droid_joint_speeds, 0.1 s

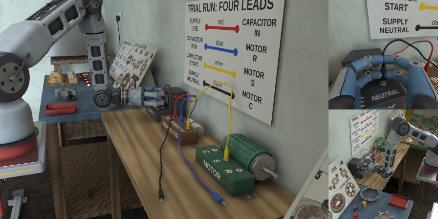R joints -46 55 118 -119 86 -96, 853 260 95, 96 -26 -2, -26 -96 0, 0, tips 19 -6 129, 18 5 130, -18 9 129, -18 -10 130. Torso joints 380. Base. Camera 447 -867 404, 32 90 -29, 94 -34 0

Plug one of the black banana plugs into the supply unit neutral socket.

[-0.02, 0.02, 0.00, 0.01, 0.01, 0.02, 1.00, 0.000, 0.000, 0.000, 0.000, 0.000, 0.000, 0.000, 0.000, 0.000, 0.000, 0.000, 0.000, 0.000, 0.000, 0.000, 0.00]
